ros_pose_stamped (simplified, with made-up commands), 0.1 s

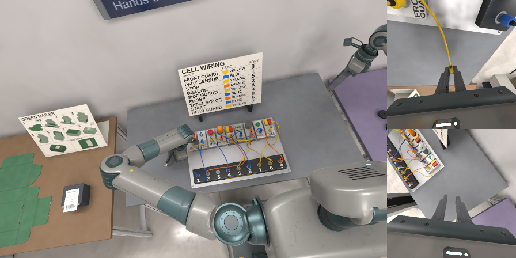R 601 -340 276, 0 30 -95, 71 -67 -21, 26. L 443 498 73, -15 51 -85, -96 -28 1, 13. Base. Camera 29 250 1163, 47 7 -88, -13 -98 -15
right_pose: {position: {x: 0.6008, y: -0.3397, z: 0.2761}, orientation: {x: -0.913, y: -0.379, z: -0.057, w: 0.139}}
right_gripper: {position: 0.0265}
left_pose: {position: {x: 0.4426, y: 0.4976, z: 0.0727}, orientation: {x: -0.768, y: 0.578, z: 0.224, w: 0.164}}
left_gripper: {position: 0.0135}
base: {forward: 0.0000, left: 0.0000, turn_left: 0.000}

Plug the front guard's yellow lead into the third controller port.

right_pose: {position: {x: 0.6008, y: -0.3398, z: 0.2759}, orientation: {x: -0.913, y: -0.379, z: -0.056, w: 0.139}}
left_pose: {position: {x: 0.4504, y: 0.4704, z: 0.1342}, orientation: {x: -0.736, y: 0.624, z: 0.244, w: 0.094}}
left_gripper: {position: 0.0005}
base: {forward: -0.0001, left: 0.0000, turn_left: 0.000}
